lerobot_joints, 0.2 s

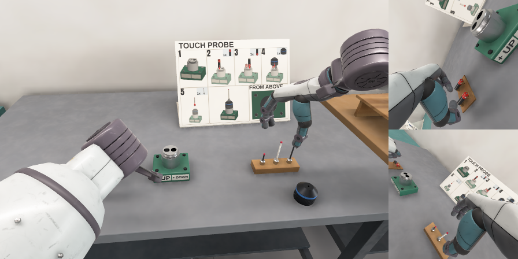R joints 74 60 -57 127 -137 80 -122, 641 -222 978, 0 0 -100, 100 5 0, 77, tips 21 9 153, 34 107 155, 9 107 154. L joints 72 46 -62 107 12 -72 28, 802 245 900, 31 48 -82, -92 37 -13, 14, tips 24 -33 133, 26 -82 135, 9 -55 93. Torso joints 480. Camera 298 224 1343, 72 -38 -58, -46 -89 1
{"right_j1.pos": 74.0, "right_j2.pos": 59.9, "right_j3.pos": -56.5, "right_j4.pos": 127.1, "right_j5.pos": -137.0, "right_j6.pos": 79.5, "right_j7.pos": -122.3, "right_grip.pos": 65, "right_thumb_x.pos": 21.5, "right_thumb_y.pos": 9.3, "right_thumb_z.pos": 153.3, "right_index_x.pos": 33.8, "right_index_y.pos": 106.9, "right_index_z.pos": 154.6, "right_middle_x.pos": 9.1, "right_middle_y.pos": 107.1, "right_middle_z.pos": 154.3, "left_j1.pos": 71.6, "left_j2.pos": 45.6, "left_j3.pos": -61.7, "left_j4.pos": 106.5, "left_j5.pos": 11.9, "left_j6.pos": -71.9, "left_j7.pos": 28.1, "left_grip.pos": 12, "left_thumb_x.pos": 23.8, "left_thumb_y.pos": -33.5, "left_thumb_z.pos": 133.4, "left_index_x.pos": 25.7, "left_index_y.pos": -81.8, "left_index_z.pos": 135.2, "left_middle_x.pos": 8.8, "left_middle_y.pos": -54.8, "left_middle_z.pos": 93.2, "t1.pos": 480.3}

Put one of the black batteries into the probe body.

{"right_j1.pos": 73.7, "right_j2.pos": 59.9, "right_j3.pos": -56.7, "right_j4.pos": 127.0, "right_j5.pos": -137.2, "right_j6.pos": 79.2, "right_j7.pos": -122.2, "right_grip.pos": 65, "right_thumb_x.pos": 21.7, "right_thumb_y.pos": 9.2, "right_thumb_z.pos": 153.3, "right_index_x.pos": 33.8, "right_index_y.pos": 107.2, "right_index_z.pos": 154.6, "right_middle_x.pos": 9.1, "right_middle_y.pos": 107.3, "right_middle_z.pos": 154.4, "left_j1.pos": 71.0, "left_j2.pos": 45.4, "left_j3.pos": -61.8, "left_j4.pos": 106.3, "left_j5.pos": 10.7, "left_j6.pos": -71.3, "left_j7.pos": 28.8, "left_grip.pos": 12, "left_thumb_x.pos": 23.8, "left_thumb_y.pos": -33.0, "left_thumb_z.pos": 132.8, "left_index_x.pos": 26.2, "left_index_y.pos": -78.8, "left_index_z.pos": 134.2, "left_middle_x.pos": 8.8, "left_middle_y.pos": -54.3, "left_middle_z.pos": 91.6, "t1.pos": 480.4}
